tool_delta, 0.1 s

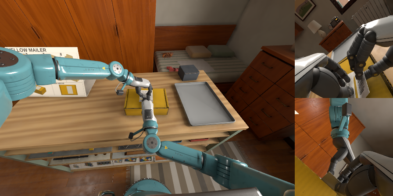R -6 418 355, -2 47 88, -1 -88 47, 0, tips 16 37 124, 20 51 124, 5 51 125. L -9 424 402, 16 99 5, -94 17 -28, 11, tips 16 -34 124, 21 -59 125, 4 -59 126. Base. Head -4 48. Camera 1332, 0 74 67, 100 0 0

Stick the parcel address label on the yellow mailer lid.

R500499495500500500503t500499499i500504500m500502500 L502501516501500501499t497500500i500500500m500500500 B500500500
